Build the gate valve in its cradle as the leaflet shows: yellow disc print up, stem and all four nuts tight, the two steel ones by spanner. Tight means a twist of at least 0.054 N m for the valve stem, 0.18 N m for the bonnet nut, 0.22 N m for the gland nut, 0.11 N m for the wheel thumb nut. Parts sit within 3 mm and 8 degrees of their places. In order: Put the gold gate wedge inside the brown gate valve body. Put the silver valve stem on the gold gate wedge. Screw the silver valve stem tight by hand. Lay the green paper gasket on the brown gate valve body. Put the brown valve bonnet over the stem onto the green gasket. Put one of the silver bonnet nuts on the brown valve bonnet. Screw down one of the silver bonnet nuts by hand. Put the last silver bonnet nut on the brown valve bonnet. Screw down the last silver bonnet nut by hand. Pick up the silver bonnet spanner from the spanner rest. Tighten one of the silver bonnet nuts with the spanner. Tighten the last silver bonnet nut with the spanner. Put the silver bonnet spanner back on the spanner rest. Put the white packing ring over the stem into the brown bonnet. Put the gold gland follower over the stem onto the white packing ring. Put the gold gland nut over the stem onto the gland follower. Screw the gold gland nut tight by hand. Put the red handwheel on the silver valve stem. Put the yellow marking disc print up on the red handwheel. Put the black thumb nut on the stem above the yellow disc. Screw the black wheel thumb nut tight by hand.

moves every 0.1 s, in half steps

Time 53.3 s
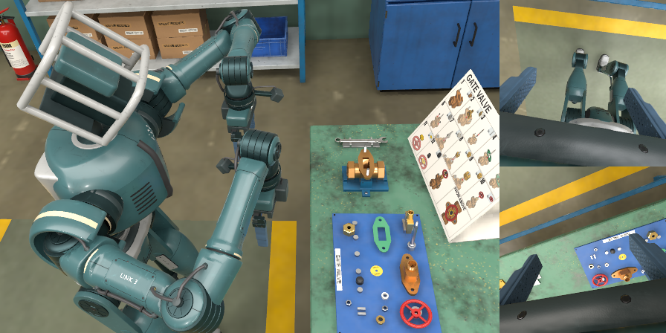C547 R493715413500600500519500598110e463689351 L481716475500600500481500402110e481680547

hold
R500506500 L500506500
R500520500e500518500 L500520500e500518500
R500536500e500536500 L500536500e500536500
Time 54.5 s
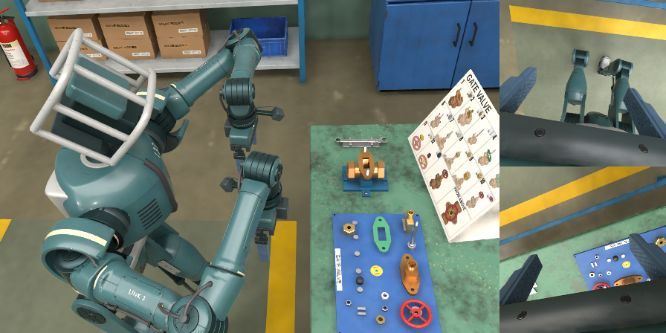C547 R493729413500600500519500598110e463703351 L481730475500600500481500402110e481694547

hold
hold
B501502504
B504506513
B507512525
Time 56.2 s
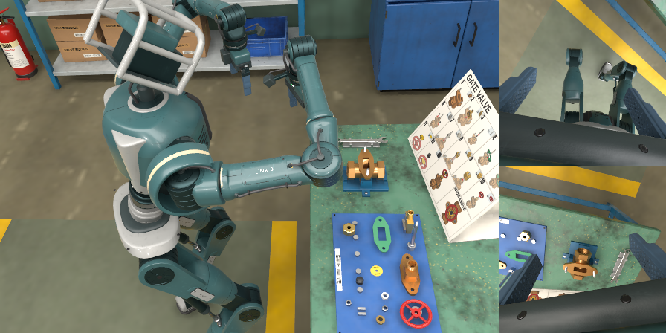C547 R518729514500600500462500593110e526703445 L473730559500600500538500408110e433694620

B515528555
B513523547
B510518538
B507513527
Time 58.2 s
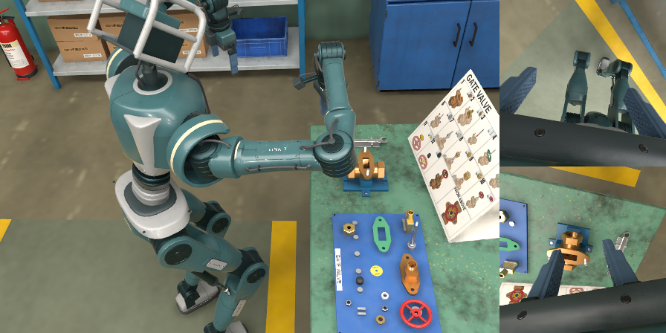C547 R539742518500600500467500594044e532702445 L461730582500600500554500416110e412694635

R567542426498516500500
R567540428498516500500
R565542428500516498500e480514451
R565544428500516498500
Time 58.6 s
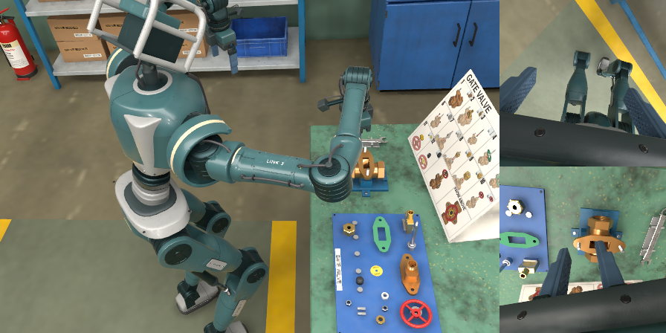C547 R553752502500600500478500598031e528707432 L461730582500600500554500416110e412694635

R567544426500516500500
R569546423500518500500
R567544424500518498500
R565544424500516498500
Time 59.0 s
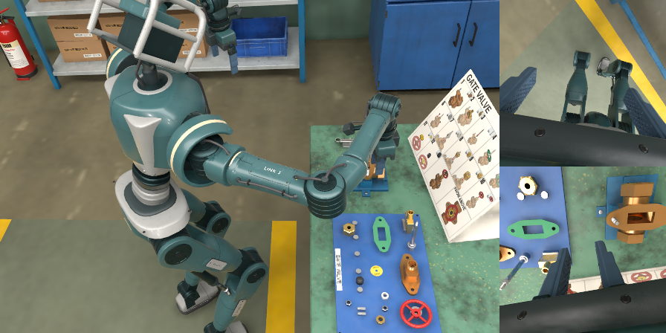C547 R568761486500600500491500600031e525711425 L461730582500600500554500416110e412694635

R567544424500516500500
R567546424500516500500
R565548428498516498500
R560548438498514498500
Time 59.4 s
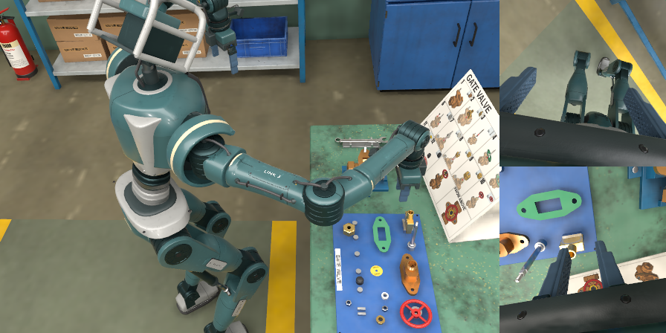C547 R583771470500600500503500600031e524714424 L461730582500600500554500416110e412694635

R537544463
R514538488
R500522500
hold
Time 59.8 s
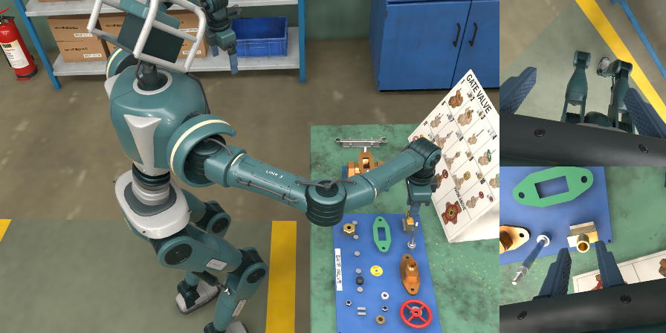C547 R588779465500600500506500600031e525716425 L461730582500600500554500416110e412694635

hold
hold
R500510502
R500522504
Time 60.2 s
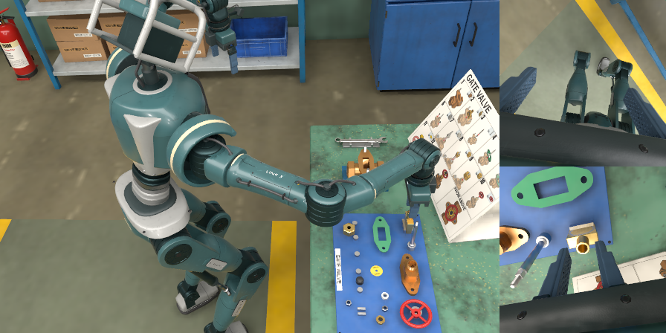C547 R588781465500600499506501600031e525717425 L461730582500600500554500416110e412694635

R500524502
R500518502502502500500
R500510500
R500504500500500500500
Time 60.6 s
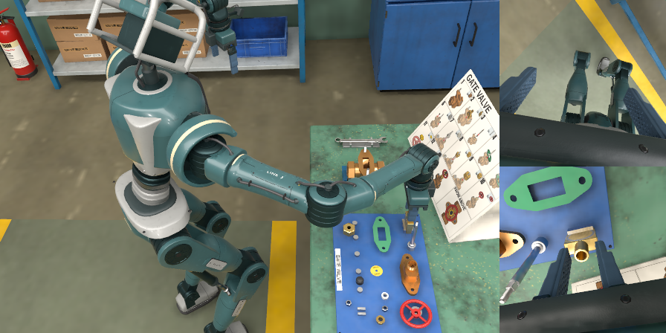C547 R588784465500600500507500600031e525718425 L461730582500600500554500416110e412694635

hold
R500500500500500500468
hold
hold
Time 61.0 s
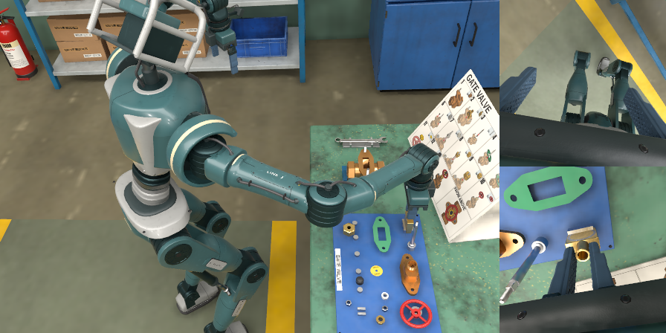C547 R588784465500600500507500600017e525718426 L461730582500600500554500416110e412694635

hold
R500498500
R502486500
R502474502
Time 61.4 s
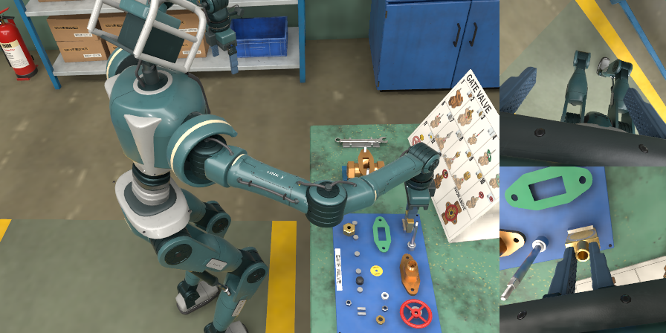C547 R588783465500600500507500600017e525718426 L461730582500600500554500416110e412694635

R500468502
R498472502
R500480500
hold
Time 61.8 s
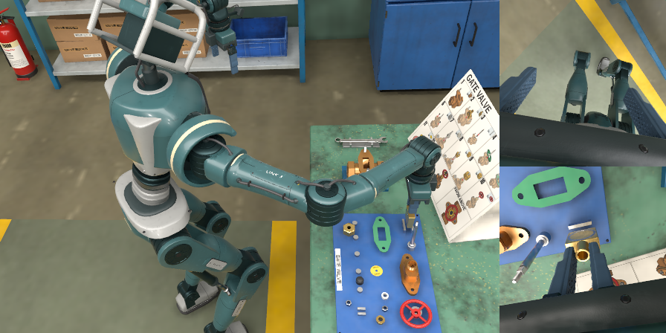C547 R588778465500600500507500600017e525716425 L461730582500600500554500416110e412694635

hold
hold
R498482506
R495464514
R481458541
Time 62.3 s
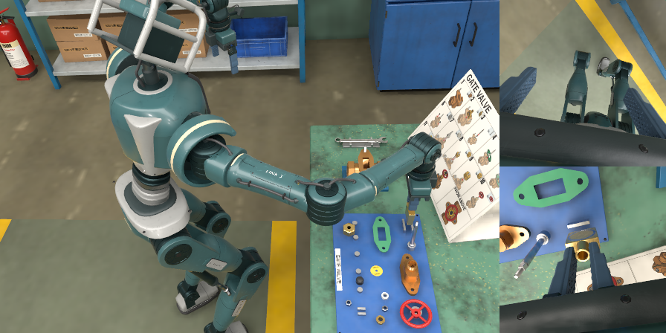C547 R587774467500600500507500600017e525715425 L461730582500600500554500416110e412694635

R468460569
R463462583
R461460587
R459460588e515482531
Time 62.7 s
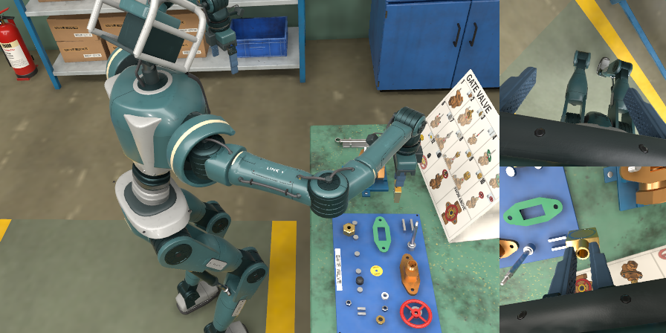C547 R580766483501600500507500600004e527713429 L461730582500600500554500416110e412694635

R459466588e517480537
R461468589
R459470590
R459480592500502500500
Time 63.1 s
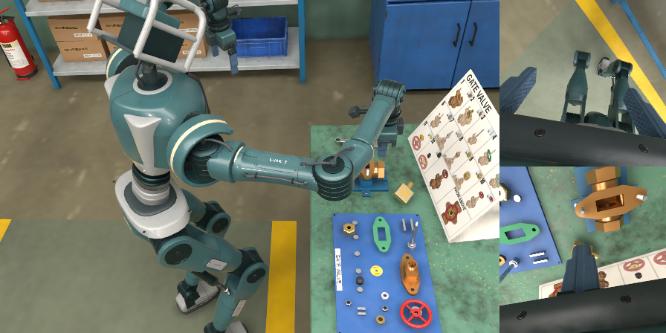C547 R571759502500600500507500600000e531710439 L461730582500600500554500416110e412694635

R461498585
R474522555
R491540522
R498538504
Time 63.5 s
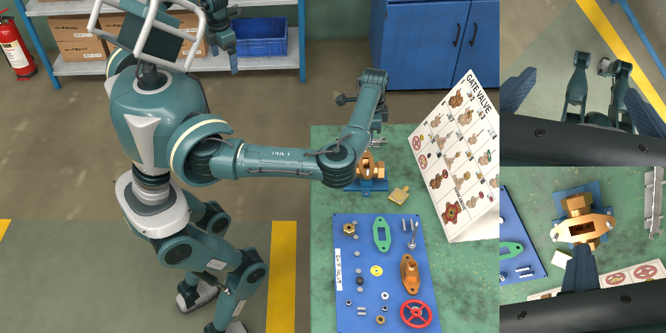C547 R565762515501600500508500600000e533711447 L461730582500600500554500416110e412694635

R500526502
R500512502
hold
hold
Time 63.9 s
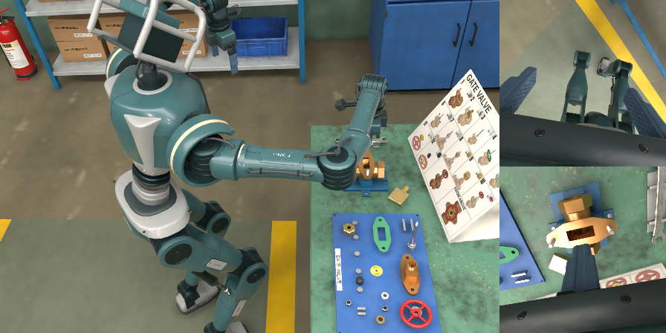C547 R565766515500600500508500600000e534712447 L461730582500600500554500416110e412694635

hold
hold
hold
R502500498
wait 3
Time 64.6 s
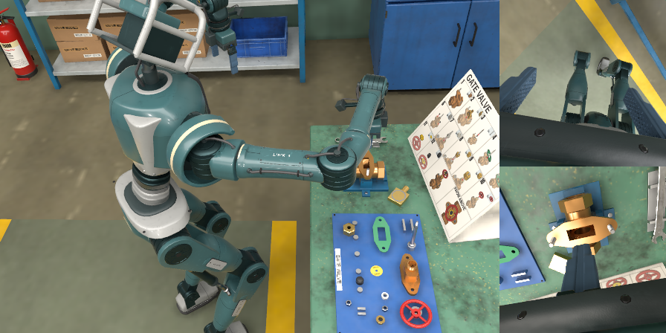C547 R565766515500600500508500600000e534712447 L461730582500600500554500416110e412694635

R500488500500506500500
R500478500500512500500
R504484498500522500500
R510498496500530500540
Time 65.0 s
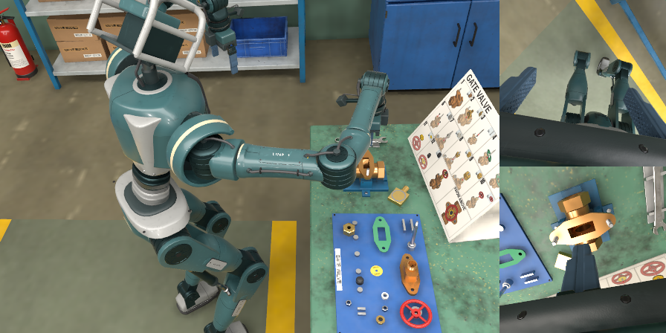C547 R566763514500600500520500598000e534711447 L461730582500600500554500416110e412694635

R514506492500534500540
R516512491500536500540
R518516489500538500500
R520516489500536498500
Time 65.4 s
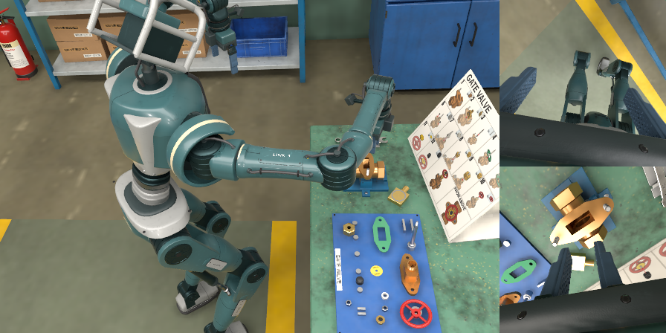C547 R569765513500600500546500589033e534712447 L461730582500600500554500416110e412694635

R518516491500536498500
R518516491500536500500e500500502
R516516491500536500500e500496502
R516514491500536500500e500502500
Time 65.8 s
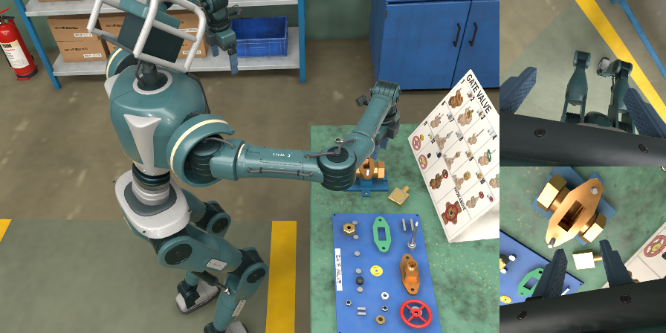C547 R573769511501600499568500573042e534713447 L461730582500600500554500416110e412694635

R516514489498534500500
R516516489498534500500
R516516491500536498500
R516516493500536498500
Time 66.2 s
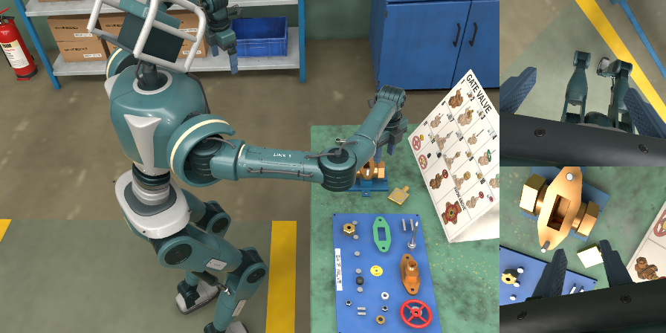C547 R576772509501600499585500552042e534714447 L461730582500600500554500416110e412694635

R516516491500536500500
R518514491500536500500
R518514491500536500500
R516516491498536500500
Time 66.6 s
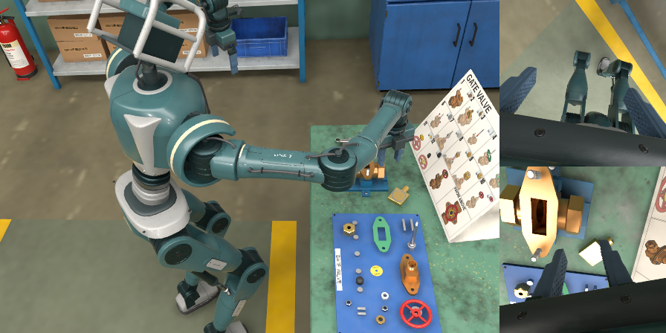C547 R580775507500600498596500527042e534716449 L461730582500600500554500416110e412694635

R516516491498536500500
R516516491500536498500
R516516491500536498500
R516516491500536500500
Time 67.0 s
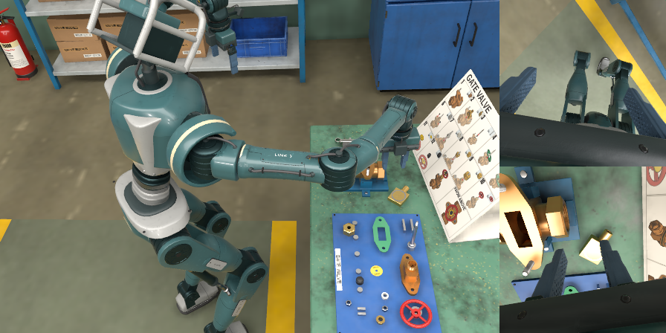C547 R584779505500600498600500500042e534717450 L461730582500600500554500416110e412694635

R518516493498534500500
R518516493498534500500
R518514491500536500500
R516514491500536500500
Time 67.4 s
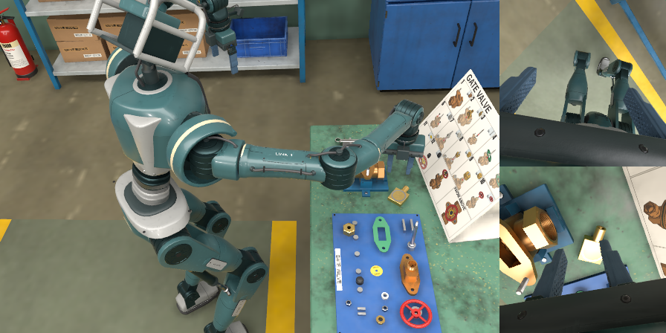C547 R588782504499600497596501473042e535719453 L461730582500600500554500416110e412694635

R516514491500536500500
R518516491500536500500
R518516491500536500500
R516514493498536500500
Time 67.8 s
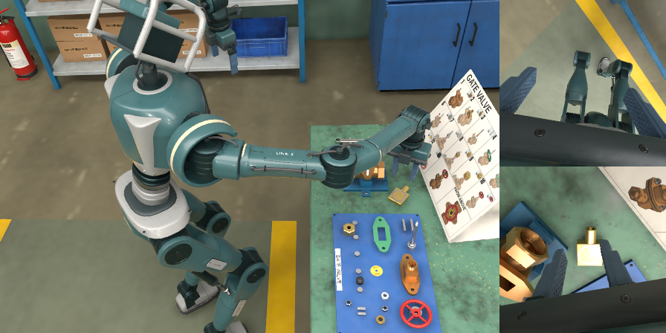C547 R591786502497600497586501448042e535721455 L461730582500600500554500416110e412694635

R516518491498534500500
R516526491500530500500
R510534496500518500500
R504532498500508498500
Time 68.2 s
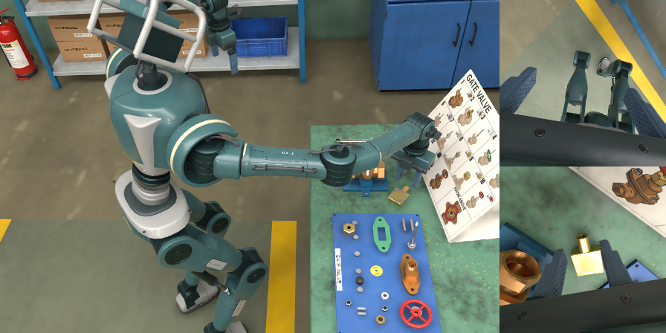C547 R594792501497600497575501434042e535723459 L461730582500600500554500416110e412694635

R500520500
R500508500500500500500
hold
hold
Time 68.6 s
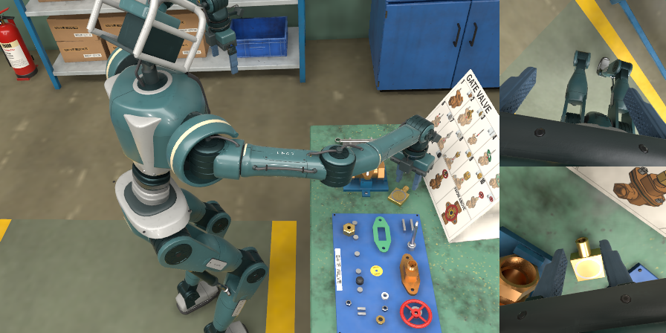C547 R594793501497600497574500433042e535725460 L461730582500600500554500416110e412694635

R498516498498500500500
R496532496498500502500
R496536498498500502500
R498526498
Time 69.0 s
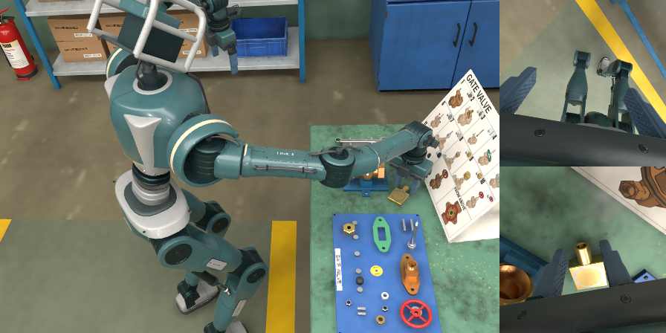C547 R593799500496600496574500433042e534727461 L461730582500600500554500416110e412694635

R498514500
hold
hold
R500500500500500500460
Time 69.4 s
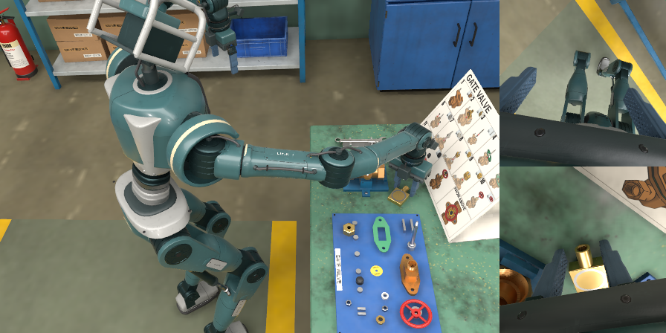C547 R593800500496600496574500433042e534728461 L461730582500600500554500416110e412694635

R500500500500500500460
R500500500500500500461
hold
hold
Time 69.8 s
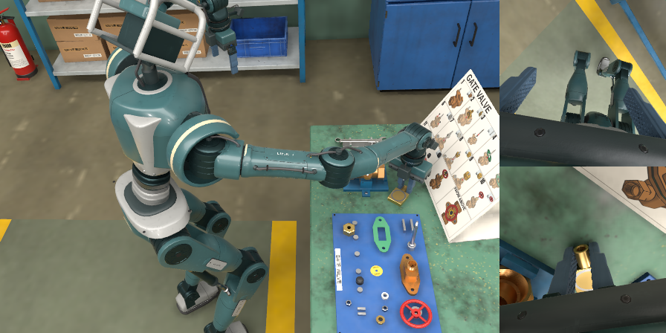C547 R593800500496600496574500433017e534728461 L461730582500600500554500416110e412694635

hold
R500498500
R500486500
R500474500
R500468500
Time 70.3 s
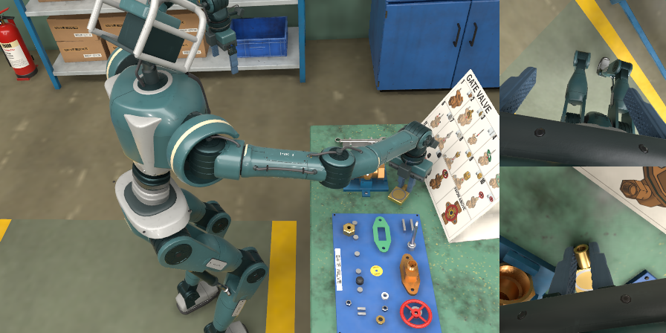C547 R593798500496600496574500433017e534727460 L461730582500600500554500416110e412694635

R500470498
R500482498
R498492500
hold
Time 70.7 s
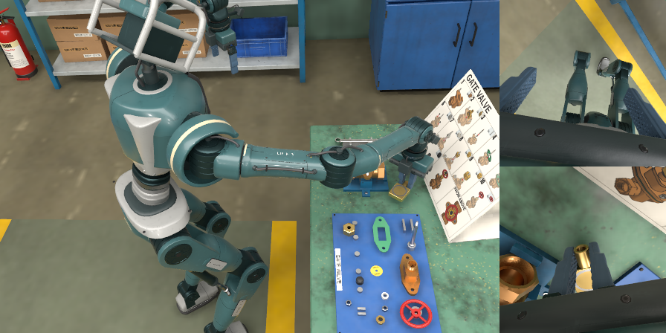C547 R593795500496600496574500433017e535725459 L461730582500600500554500416110e412694635

hold
R500484500500506500500
R498474498500514500500
R486480493500524500500
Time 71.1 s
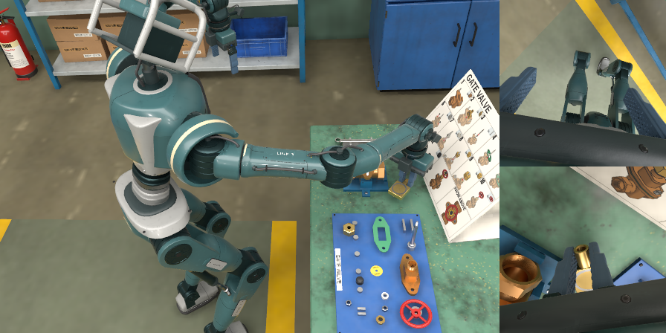C547 R593792500496600497571500430017e535724458 L461730582500600500554500416110e412694635

R476494487498532500500
R471502483498536500500e493492458
R469504481500536502500e490492456
R467504481500536502500e491494458
